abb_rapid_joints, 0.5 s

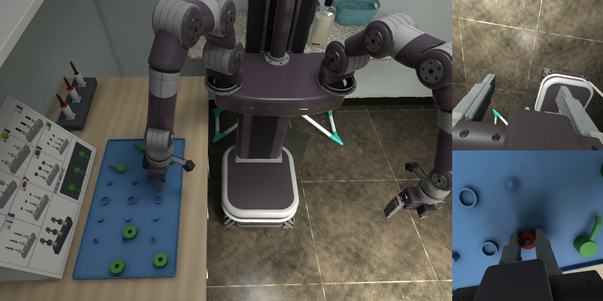R joints 28 17 40 99 -25 21 89, 367 -390 821, -1 -17 -99, -100 6 0, 25. L joints 26 39 30 80 1 30 -27, 451 371 777, 0 0 -100, 0 -100 0, 94. Torso joints 646. Base. Camera 839 -182 1633, -59 0 -81, -1 100 1
T_ROB_R: MoveAbsJ [27.7,17.0,40.3,98.8,-25.5,21.0,89.2], vmax, fine, tool0;
T_ROB_R: g_MoveTo 24.6;
T_ROB_L: MoveAbsJ [26.0,38.9,30.3,80.3,0.7,30.4,-26.6], vmax, fine, tool0;
T_ROB_L: g_MoveTo 94.0;
Set_torso [646.1];
Set_base [0.0,0.0,0.0];

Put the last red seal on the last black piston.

T_ROB_R: MoveAbsJ [32.1,11.9,38.0,103.3,-24.1,23.0,83.0], vmax, fine, tool0;
T_ROB_R: g_MoveTo 19.7;
T_ROB_L: MoveAbsJ [26.0,38.8,30.3,80.3,0.7,30.4,-26.6], vmax, fine, tool0;
Set_base [-0.1,-0.2,0.0];
